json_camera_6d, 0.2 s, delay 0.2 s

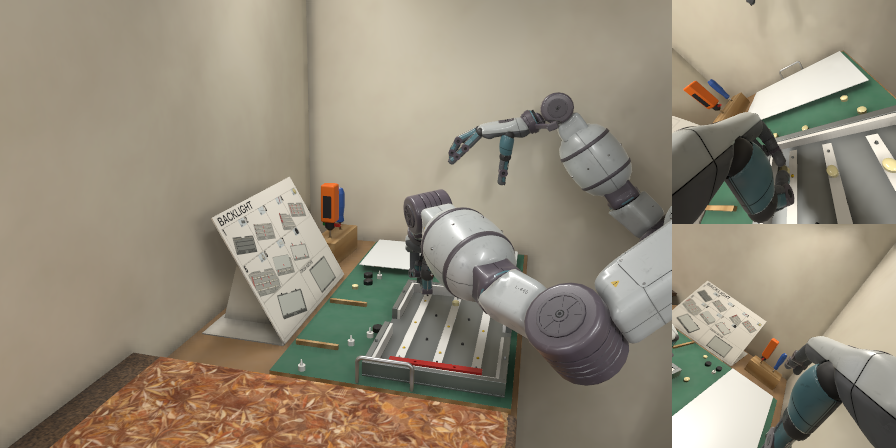R 383 -150 1664, -36 87 34, -91 -41 9, 119, tips 21 -14 152, 30 130 154, 6 130 155. L 202 155 1429, 1 96 28, 8 28 -96, 1, tips 24 -43 134, 27 -72 136, 9 -55 79. Base. Camera 599, -1 -96 -28
{"right": {"position": [0.383, -0.150, 1.664], "rotation": [-0.222, 0.277, -0.935, -0.907, -0.412, 0.093], "gripper": 0.119, "thumb": [0.021, -0.014, 0.152], "index": [0.030, 0.130, 0.154], "middle": [0.006, 0.130, 0.155]}, "left": {"position": [0.202, 0.155, 1.429], "rotation": [0.997, -0.029, 0.075, 0.080, 0.278, -0.957], "gripper": 0.001, "thumb": [0.024, -0.043, 0.134], "index": [0.027, -0.072, 0.136], "middle": [0.009, -0.055, 0.079]}, "base": [0.000, 0.000, 0.000]}

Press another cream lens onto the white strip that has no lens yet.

{"right": {"position": [0.383, -0.150, 1.664], "rotation": [-0.222, 0.278, -0.935, -0.907, -0.411, 0.093], "gripper": 0.119, "thumb": [0.021, -0.013, 0.152], "index": [0.030, 0.130, 0.154], "middle": [0.006, 0.130, 0.155]}, "left": {"position": [0.203, 0.174, 1.434], "rotation": [0.997, -0.030, 0.075, 0.080, 0.277, -0.958], "gripper": 0.000, "thumb": [0.025, -0.048, 0.131], "index": [0.028, -0.067, 0.133], "middle": [0.009, -0.055, 0.079]}, "base": [0.000, 0.000, 0.000]}
